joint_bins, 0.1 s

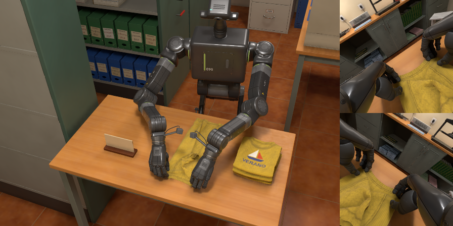R joints 63 23 -42 73 40 -72 35, 666 -153 17, -4 21 -98, 100 -1 -5, 17, tips 15 30 124, 21 62 125, 4 61 125, -12 61 121, -28 61 109. L joints 74 -1 -45 43 44 -63 16, 694 -18 17, -11 -18 -98, -95 30 5, 14, tips 15 -31 124, 21 -59 125, 4 -62 125, -12 -63 121, -28 -61 109. Torso joints 217. Base. Camera 1717 157 1260, -75 -20 -64, -22 98 -5

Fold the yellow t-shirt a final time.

128 128 128 128 128 128 128 28 129 129 128 128 127 128 128 127 128 128 128 128 128 127 128 128 128 128 128 128 128 128 18 128 127 128 128 129 128 128 130 128 128 129 128 127 129 128 128 128 128 128
